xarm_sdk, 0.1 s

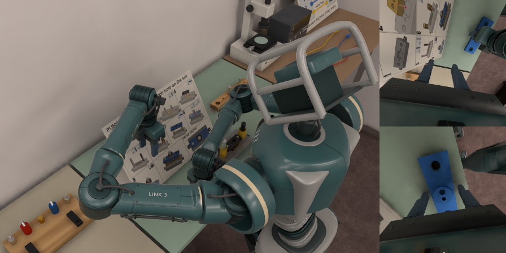R 246 123 20, -1 0 -100, -100 8 1, 72. L 397 219 232, 1 0 -100, -100 -8 -1, 44. Base. Camera -219 629 1066, 51 -49 -71, -68 -73 1
right.set_servo_cartesian([245.8, 123.3, 19.6, 179.5, 0.0, -94.5])
right.set_gripper_position(560)
left.set_servo_cartesian([396.7, 218.7, 231.9, -179.6, -0.1, -85.3])
left.set_gripper_position(339)
base.move(0.0, 0.0, 0.0)

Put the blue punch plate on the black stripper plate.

right.set_servo_cartesian([245.7, 123.3, 14.6, 179.5, 0.0, -94.0])
left.set_servo_cartesian([396.7, 218.7, 231.9, -179.6, 0.1, -85.3])
base.move(0.1, 0.0, 0.0)
